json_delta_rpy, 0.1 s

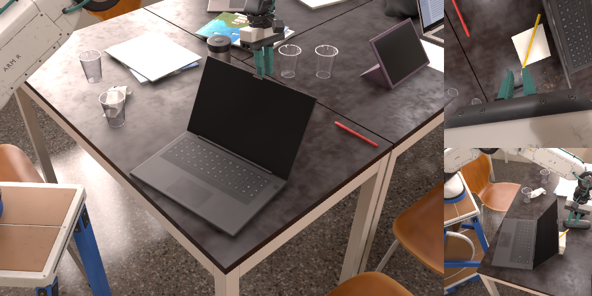R 709 -647 908, -19 -10 -98, -67 74 5, 18. Camera -386 -624 1560, 76 7 -64, 7 -100 -2

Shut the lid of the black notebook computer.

{"arm": {"position": {"x": -4.1, "y": 0.9, "z": 3.7}, "rotation": {"roll": 1.4, "pitch": -1.8, "yaw": 2.6}}}
